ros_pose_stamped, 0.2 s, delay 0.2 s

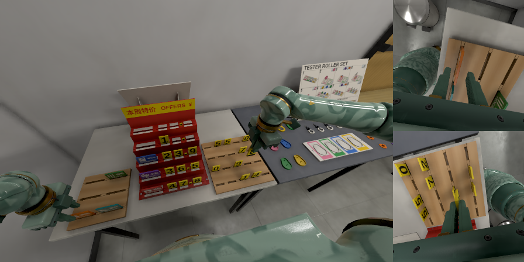R 359 -302 170, -1 -1 -100, -100 0 1, 4. L 307 377 71, 0 1 -100, 100 0 0, 30. Base. Camera 118 -17 591, 66 -15 -74, -22 -98 0
right_pose: {position: {x: 0.3589, y: -0.3018, z: 0.1700}, orientation: {x: 0.707, y: -0.707, z: 0.000, w: 0.004}}
right_gripper: {position: 0.0039}
left_pose: {position: {x: 0.3074, y: 0.3772, z: 0.0712}, orientation: {x: -0.707, y: -0.708, z: -0.002, w: 0.002}}
left_gripper: {position: 0.0299}
base: {forward: 0.0000, left: 0.0000, turn_left: 0.000}

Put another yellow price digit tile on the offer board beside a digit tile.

right_pose: {position: {x: 0.3972, y: -0.2128, z: 0.2089}, orientation: {x: 0.707, y: -0.707, z: -0.001, w: 0.003}}
right_gripper: {position: 0.0000}
left_pose: {position: {x: 0.3077, y: 0.3770, z: 0.0711}, orientation: {x: -0.707, y: -0.708, z: -0.002, w: 0.002}}
base: {forward: 0.0002, left: 0.0001, turn_left: 0.000}
